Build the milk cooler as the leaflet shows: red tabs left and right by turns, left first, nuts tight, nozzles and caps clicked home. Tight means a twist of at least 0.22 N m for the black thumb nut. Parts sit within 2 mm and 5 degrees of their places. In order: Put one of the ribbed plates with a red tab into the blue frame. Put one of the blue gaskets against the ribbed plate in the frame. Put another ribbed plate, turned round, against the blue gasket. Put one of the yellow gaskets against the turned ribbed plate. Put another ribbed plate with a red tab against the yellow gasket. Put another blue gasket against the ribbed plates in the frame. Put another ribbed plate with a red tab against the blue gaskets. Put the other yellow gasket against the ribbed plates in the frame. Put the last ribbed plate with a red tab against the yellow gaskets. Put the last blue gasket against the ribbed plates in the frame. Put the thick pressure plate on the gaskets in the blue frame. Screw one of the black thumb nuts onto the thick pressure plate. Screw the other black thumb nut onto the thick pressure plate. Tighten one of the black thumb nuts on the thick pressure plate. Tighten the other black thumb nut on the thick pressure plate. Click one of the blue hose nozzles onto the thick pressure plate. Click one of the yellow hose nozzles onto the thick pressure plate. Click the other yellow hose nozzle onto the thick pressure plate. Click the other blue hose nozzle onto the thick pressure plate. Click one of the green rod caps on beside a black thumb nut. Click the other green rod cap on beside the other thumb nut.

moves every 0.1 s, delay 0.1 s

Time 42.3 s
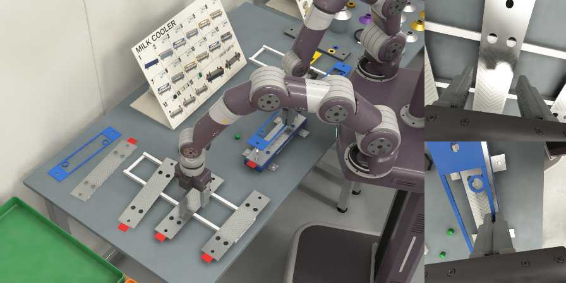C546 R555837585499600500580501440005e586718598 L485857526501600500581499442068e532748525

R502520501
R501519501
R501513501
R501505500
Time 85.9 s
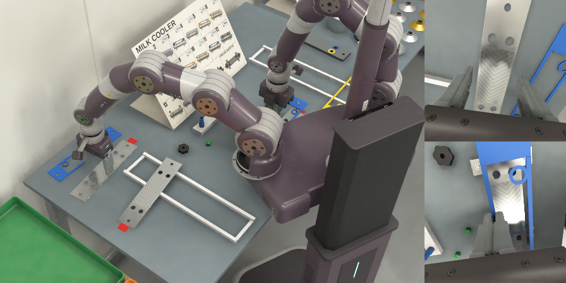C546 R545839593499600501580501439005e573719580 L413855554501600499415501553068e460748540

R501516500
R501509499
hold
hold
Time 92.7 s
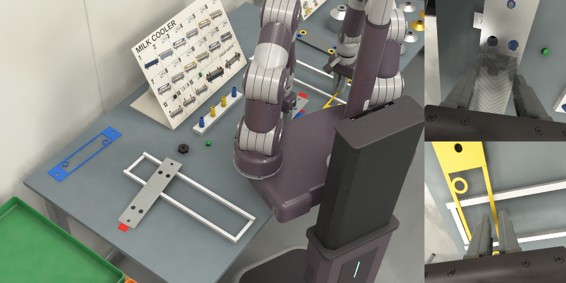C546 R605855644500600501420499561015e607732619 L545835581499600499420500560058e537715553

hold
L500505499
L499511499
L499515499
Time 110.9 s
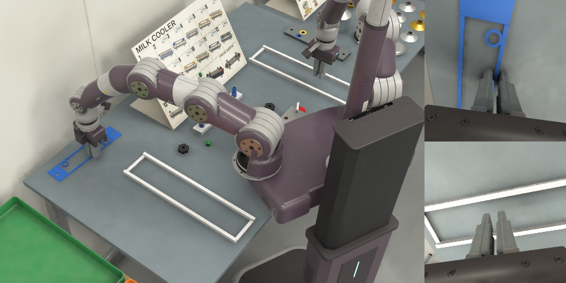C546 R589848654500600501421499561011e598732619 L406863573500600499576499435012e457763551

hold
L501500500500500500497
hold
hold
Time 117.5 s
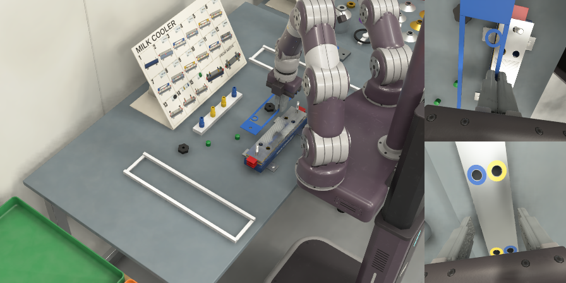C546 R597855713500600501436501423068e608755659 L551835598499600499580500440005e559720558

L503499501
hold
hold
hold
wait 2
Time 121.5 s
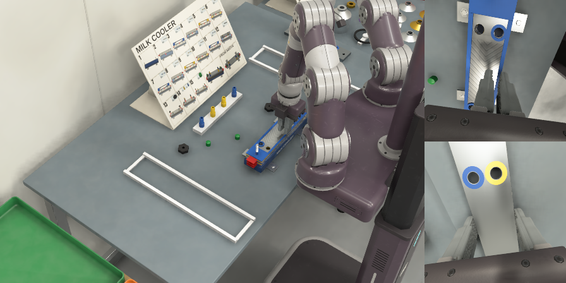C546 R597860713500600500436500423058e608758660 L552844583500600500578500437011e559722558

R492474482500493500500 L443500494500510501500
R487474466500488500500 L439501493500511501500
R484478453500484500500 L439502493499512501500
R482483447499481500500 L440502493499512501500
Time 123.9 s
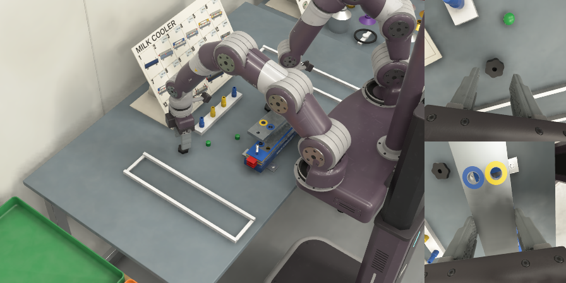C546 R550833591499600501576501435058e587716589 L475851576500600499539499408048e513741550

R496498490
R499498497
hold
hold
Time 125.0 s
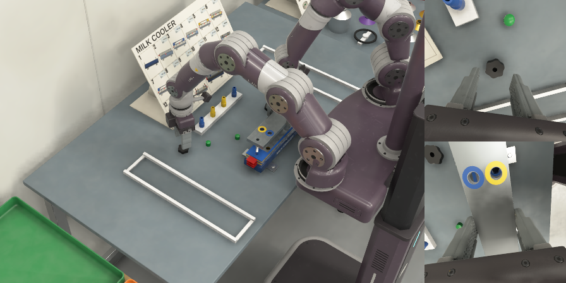C546 R549833587499600500579501439058e586717587 L475851577500600499539499408048e513741551

hold
R501501500
R502506501
R502508501
R502508500
R501506500
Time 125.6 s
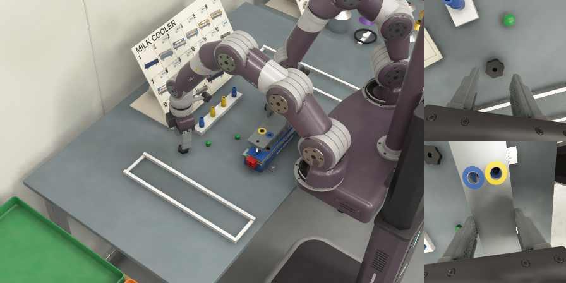C546 R549836587499600500579500439058e584719587 L475851577500600499539499408048e513741551

hold
hold
hold
R501506499
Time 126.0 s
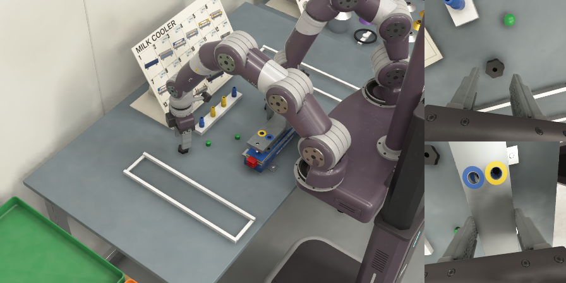C546 R549838587499600500579501439058e582720587 L475851577500600499539499408048e513741551

R501514499
R500515500
R501512500
R502506499
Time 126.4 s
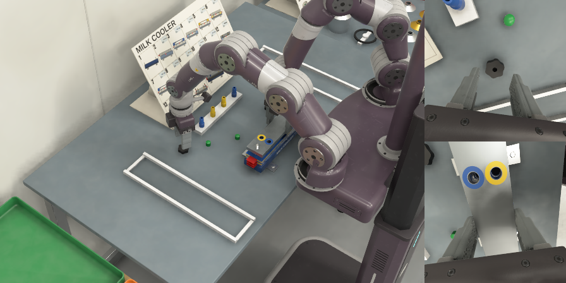C546 R549844587499600500579500439058e578723587 L475851577500600499539499408048e513741551

hold
hold
R501499500 L501507500
R501501500 L501515500
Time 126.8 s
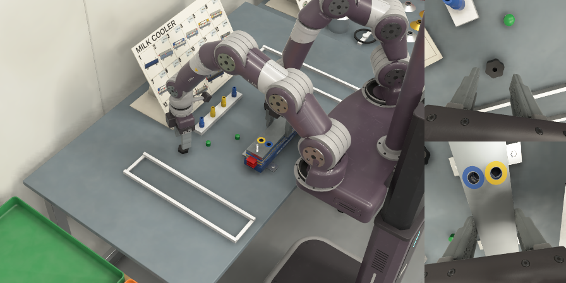C546 R549846587499600500579501439058e577725587 L475851577500600499539499408048e513741551

R500501500 L501517500500501500500
R500500500500500500510 L501515500
R501499500500500500507 L501513500
R502498500 L501510500
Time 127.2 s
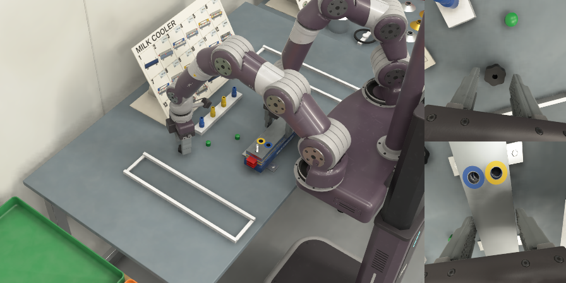C546 R549847587499600500579501439068e576725587 L475858577501600499538499407048e511746552

R502490500500499500500 L501506500
R501481504500497500500 L501501500500500500474
R499481518500486500500
R498486534500473500483 L502497500
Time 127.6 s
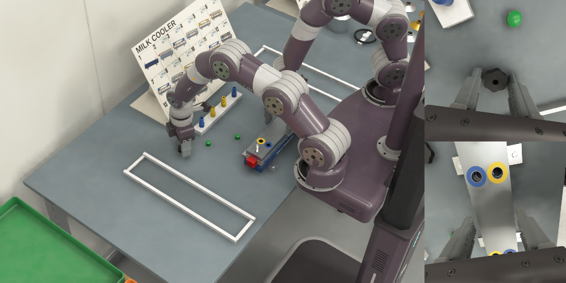C546 R549842588499600500581501441065e579722587 L475862577501600499538499407034e510749553

R497494546500464500500 L502489500500499501500
R496502553501459500500 L505479499500497501500
R496508554501458500500 L518473495500488500500
R496514551501460500500 L534472491500478499500
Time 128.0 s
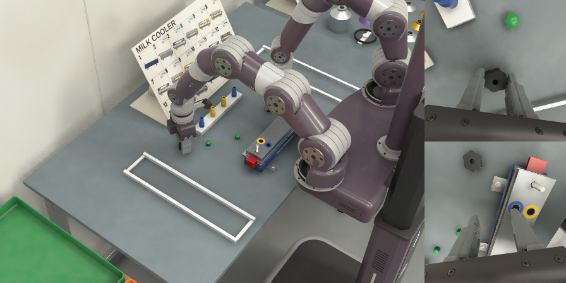C546 R547840606499600499599501487048e581722598 L476857577500600500540500408034e512745552

R498524540501468501500 L545474488500471499500
R499532527502478501500 L551477486499467499500
R500528515502488501500e491516510 L553479485499466499500e529468494
R500520506501495500500 L553479484500465499500
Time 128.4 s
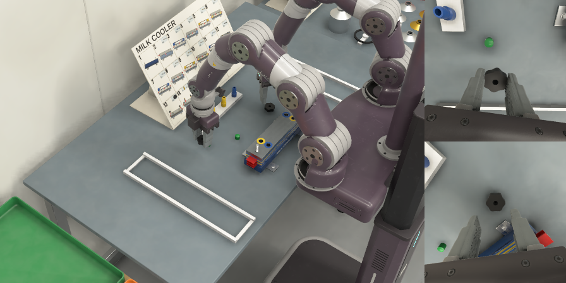C546 R545849624499600499594501534048e575731610 L493846572499600500573500432034e523730548

R500510502 L554479484500465499500
R501503500 L553480484500465499500
R501500500501500501500 L550484486500467499500
L545490487500471498500
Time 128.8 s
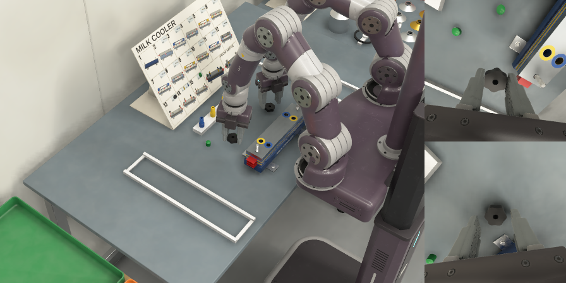C546 R545855626500600500592500539048e573735612 L516837566499600500597501478034e538717543

L533495491499478498500
L522499494499485499500
L512501496
R501499499 L504500498500498500500
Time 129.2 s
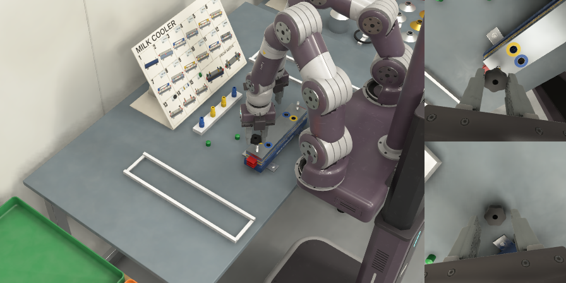C546 R545855626499600500592501539048e573735612 L530834562500600499599500512034e547713540

Re497498502 Le500500499
hold
hold
hold
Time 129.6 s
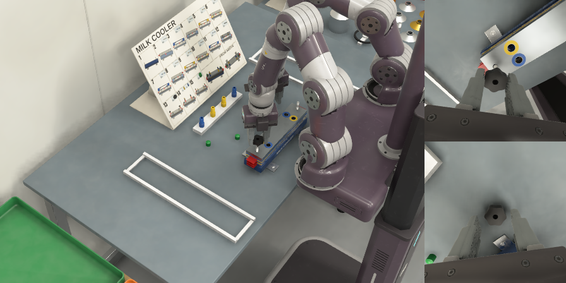C546 R545855626499600500592501539048e572735612 L531835562500600499599500513034e547713540

hold
L502503500
L502508500501500500500
L501509500
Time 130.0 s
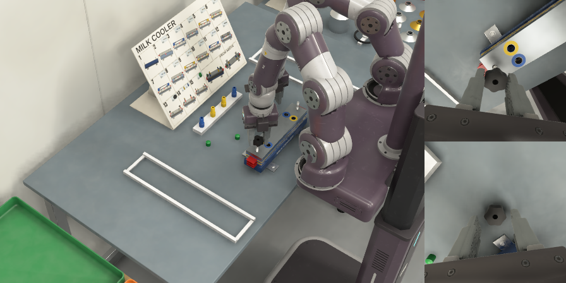C546 R545855626499600500592501539048e572735612 L532836562500600499599500513034e547713541

L500506500
L501503499
hold
hold
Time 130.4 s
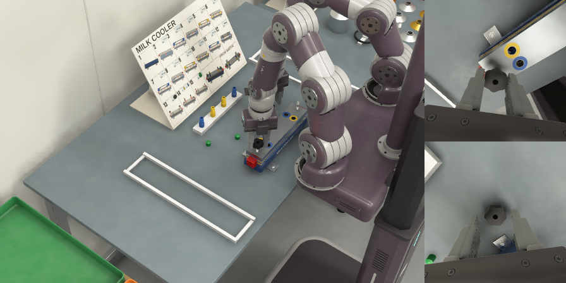C546 R545855626499600500592501539048e572735612 L532839562500600500599500513034e546715543

hold
R500500500500506500500 L501506499
R500501500500513500500 L501512500
R501504500500516500500 L501511500
R501507499500515500500 L501507499
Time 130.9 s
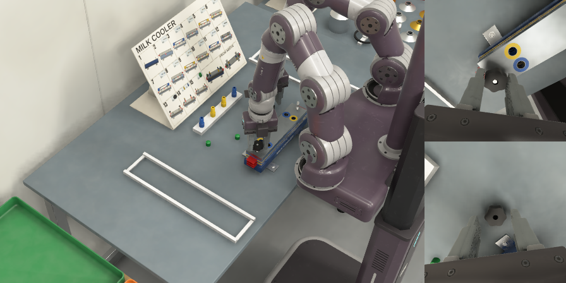C546 R545855626499600500595501530048e572735613 L532841562500600499599500514034e544717545

R501509499500510500500 L501503499500500500500
R501510499
R501506500 L501500500
R501501500500500500474
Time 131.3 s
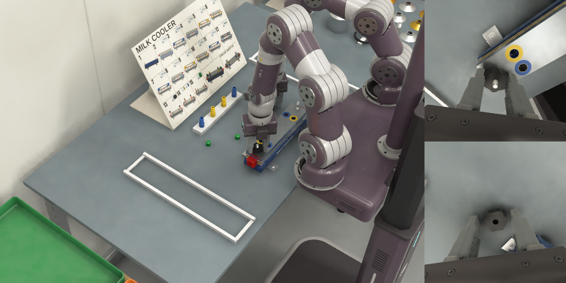C546 R545859626499600500599500515048e570738613 L532843562500600499599500513034e543719546

hold
hold
hold
R501498499
R501490499
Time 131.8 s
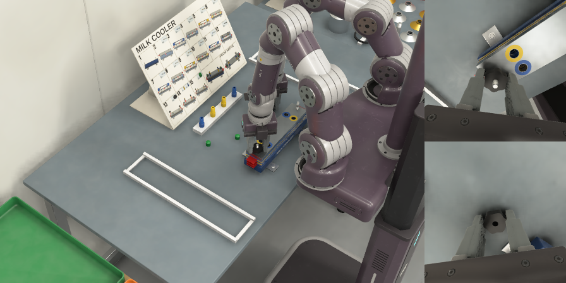C546 R545860626500600500599500515034e570739614 L532843562500600499599500513034e543719546

R503479498500498500500
R509468494500494500500
R516460487500489500500
R523458481500484500500
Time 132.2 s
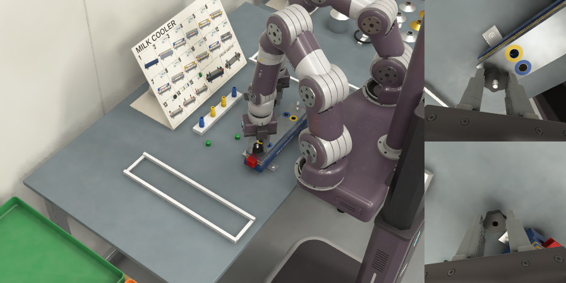C546 R547852625499600501598501519034e574732611 L532843562500600499599500513034e543719546

R528461477500480499500
R530470475499478499500
R530481475499478499500
R524491480499483499500
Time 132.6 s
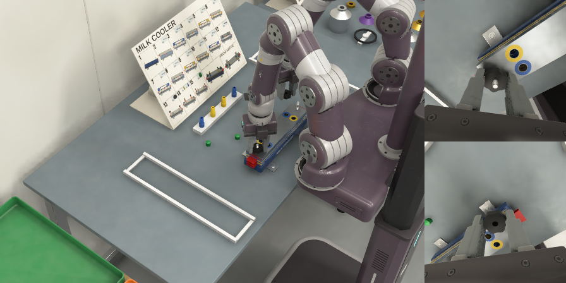C546 R558836615498600501589501545034e588717602 L532843562500600499599500513034e543719546

R517498486500489499500
R509500493500494499500
hold
hold
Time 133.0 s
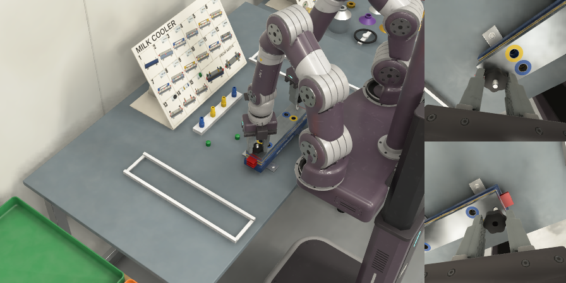C546 R565834609499600501579500561034e594714598 L532843562500600499599500513034e543719546

hold
R501504500
R501508499
R501509499
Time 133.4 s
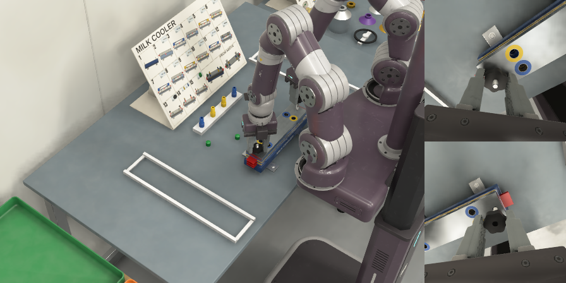C546 R565835609500600501579500561034e593714598 L532843562500600499599500513034e543719546

R501507500500500501500
hold
hold
hold
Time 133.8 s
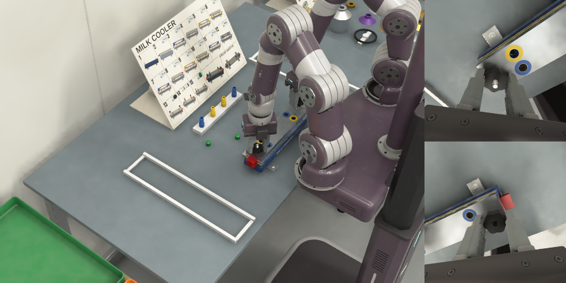C546 R565838609499600500579500561034e591716599 L532843562500600499599500513034e543719546

R500506500
R500512500
R501511499
R501507499500503500500 L501500500500504500500
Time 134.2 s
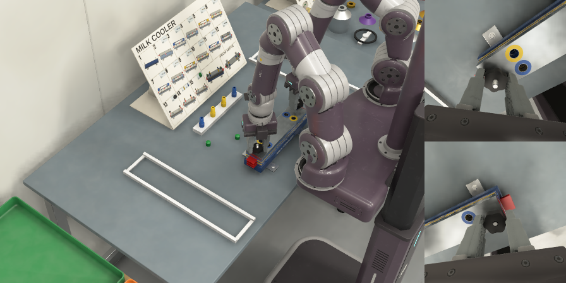C546 R565840609499600500579500561034e588718600 L532843562500600499599500513034e543719546

R501503500500523500500 L501500500500524500500
R501501499500544501500 L501500500500545500500
R501501499500554500500 L501500500500554500500
R501501499500556500500 L501500500500556500500
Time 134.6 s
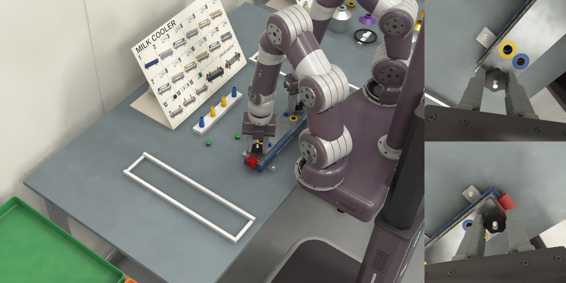C546 R565842609499600501595501531034e587719601 L531843562500600499598500479034e543719546

R501501499500556501500 L502500500500556500500
R501501499499556501500 L502500500500556500500
R501501499500556501500 L502500500500557500500
R501501499500556501500 L502500499500557500500
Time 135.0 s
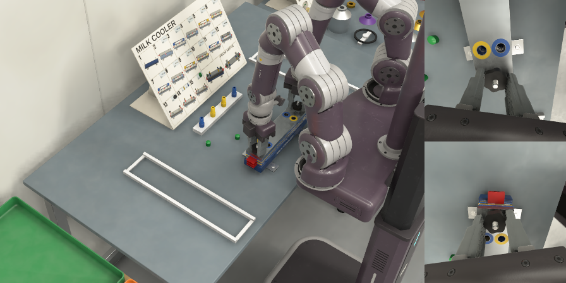C546 R565842609499600500587501450034e587719601 L531843562500600500548499412034e543719546

R501501499500556501500 L502500499500556500500
R501501499500556500500 L502500499500556500500
R501501499500556500500 L502500499500556500500
R501501499500556501500 L502500499500556500500
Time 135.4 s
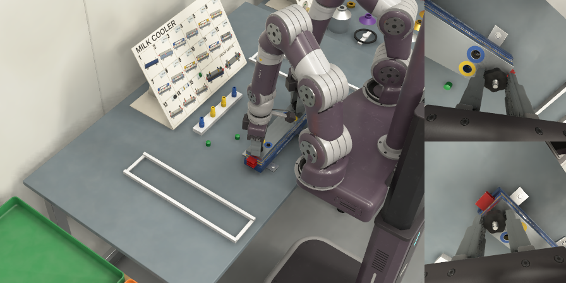C546 R565842609499600500520500402034e587719601 L531843562500600500465500406034e543719546

R501501499500556500500 L502500499500557500500
R501501499500556500500 L502500498500556500500
R501501499500556500500 L502500498500556500500
R501501499500556500500 L502500498500556500500
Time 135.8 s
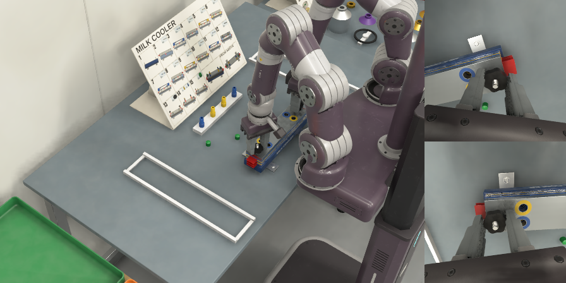C546 R565842609499600500440500420034e587719601 L531843562501600500406500465034e543719546

R501501499500556500500 L501500498500557500500
R501501499500556500500 L501500498500557500500
R501501499500556500500 L501500498500556500500
R501501499500556500500 L501500498500556500500
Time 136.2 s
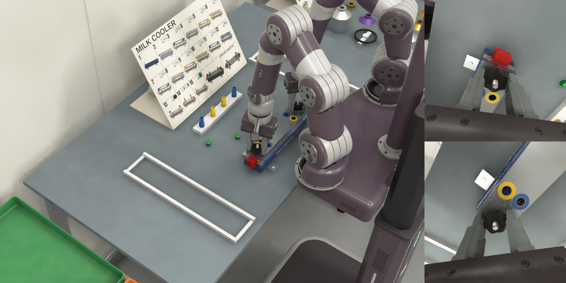C546 R565842609499600500400499491034e587720601 L532843562501600499412501548034e543719546

R501501499500556500500 L501500498500556500500
R501501499500556500500 L501500498500557500500
R501501499500556500500 L500500499500556500500
R501501499500556500500 L500500499500556500500
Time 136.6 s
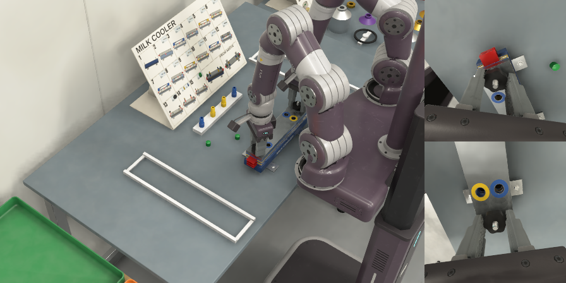C546 R565842609499600500427499568034e587720601 L532844562501600499479501598034e543719546

R501501499500556500500 L500500499500556500500
R501501499500552500500 L500500499500552500500
R501501499500533500500 L500500499500533500500
R501501499500512500500 L501500499500512500500
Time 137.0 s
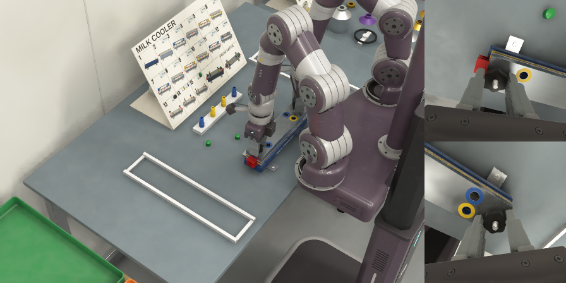C546 R565842609499600500500500600034e587720601 L532844562500600499558501582034e543719546

hold
hold
R501499500
hold
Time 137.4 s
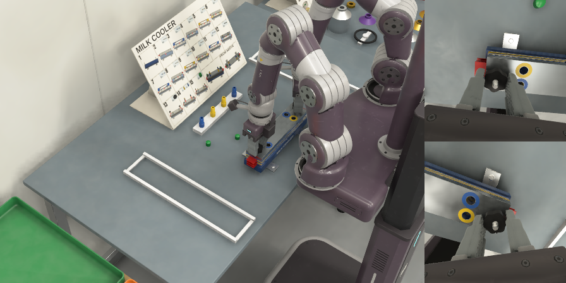C546 R565842609499600500510500599034e587720601 L532844562500600499566500575034e543719546

hold
hold
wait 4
R501499500500500500510 L501500500500500500510
R501499500500500500509 L501500500500500500509
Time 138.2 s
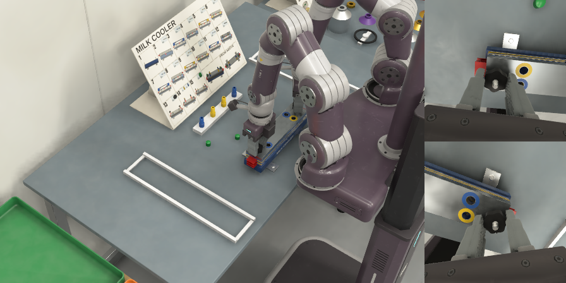C546 R565842609499600500510500599034e587719601 L532844562500600499566500575034e543719546

hold
R501500499500486500500 L500499499500485500500
R501501499500464500500 L500499499500463500500
R500501499500450501500 L501500500500450500500
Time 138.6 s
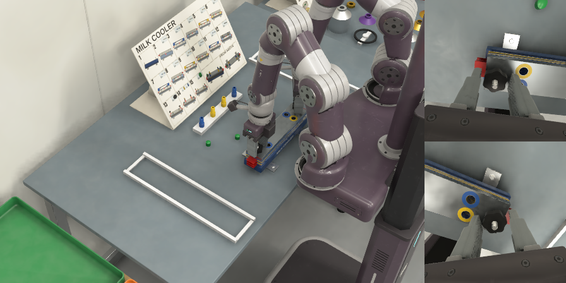C546 R565842609499600500502500600043e587720601 L532844562501600499559500581043e543719546

R500500499500446501500 L501500500500446501500
R501499499500445500500 L501499500500446501500
R501499499501445500500 L501499499500446500500
R501500499501445500500 L500499499500445500500
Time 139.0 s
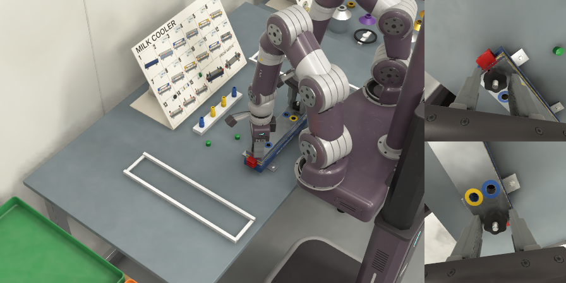C546 R565843609499600500430499572043e587720601 L532844562500600499485501599043e543719547

R501500499500446500500 L500499499500445500500
R501499500500446500500 L501499500500446500500
R501499500500445500500 L501500500500446500500
R501499500500445500500 L501500500500446500500
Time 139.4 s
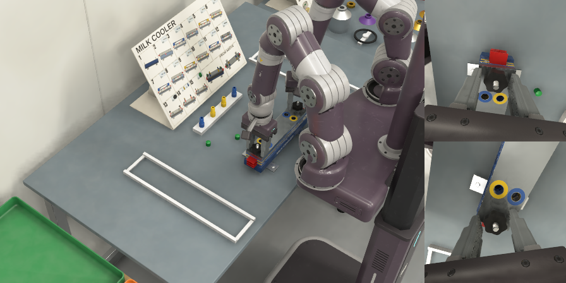C546 R565843609499600500400499497043e586720601 L532844562501600499417501555043e543719546

R501500499500445500500 L500499499500445500500
R501500499500445500500 L500499499500445500500
R500499499501446500500 L501499500500446500500
R500499500501446500500 L501499500500446500500
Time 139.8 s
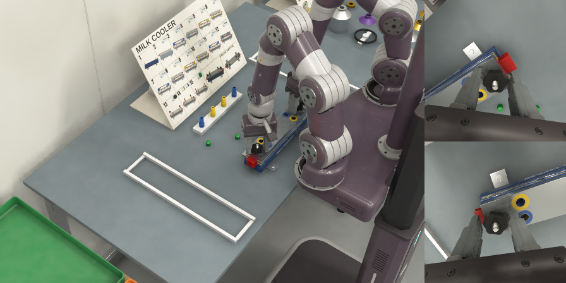C546 R566843609499600500436499423043e587720601 L532844562501600499403500475043e543719546

R501499500500445500500 L501500499500446500500
R501499500500446500500 L501500499500446500500
R500499499501446500500 L501499499500445500500
R500500499501445500500 L501499499500445500500
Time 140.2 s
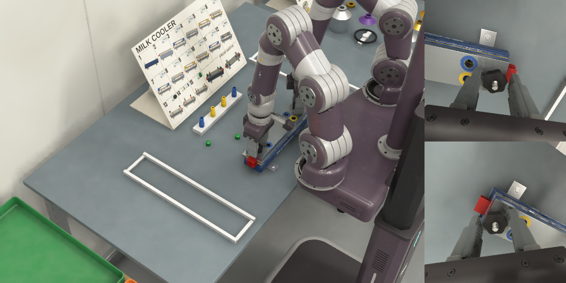C546 R565843609499600500512500401043e587720601 L532844562501600499452500412043e543719547

R501500500500445500500 L501499499500446500500
R501499500500446500500 L501500500500446500500e501501499
R501499500501445500500 L501500500500445501500
R501499499501445500500 L501499500500445501500
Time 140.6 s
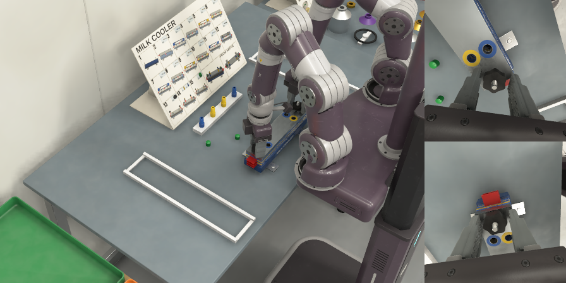C546 R565843609499600500582501442043e587720601 L532844562501600499532499405043e543719546

R500499499500446500500 L500499500500446500500
R500500499500446500500 L500499499501446500500
R501500500500446500479 L501499499500446500479
R502499500500460500500 L501499499500460500500
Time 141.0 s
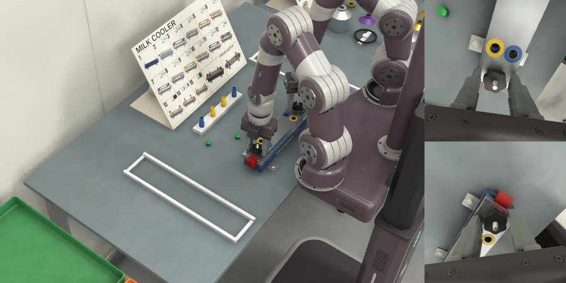C546 R565843609499600500598501522043e587720601 L532844562500600499592499460043e543719546

R501499499500482501500 L501500500500482500500
hold
hold
R501499499500515500500 L501500499500515501500
